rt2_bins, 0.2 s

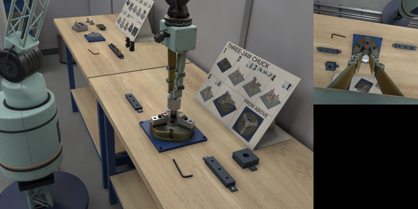R 532 -433 191, 1 -1 -100, -1 100 -1, 29. Base. Camera 53 -1352 717, 35 79 -50, 92 -39 3

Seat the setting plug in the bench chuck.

0 128 128 120 128 128 128 253 128 128 128
